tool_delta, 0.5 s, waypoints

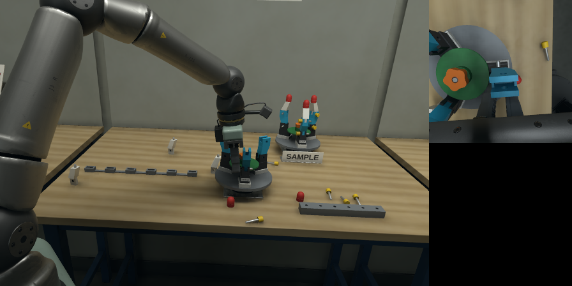R 67 364 758, 13 99 -1, -4 0 -100, 13. Base. Camera 465, 1 37 93, 100 -3 0

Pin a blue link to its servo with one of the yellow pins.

R503500500500500500510
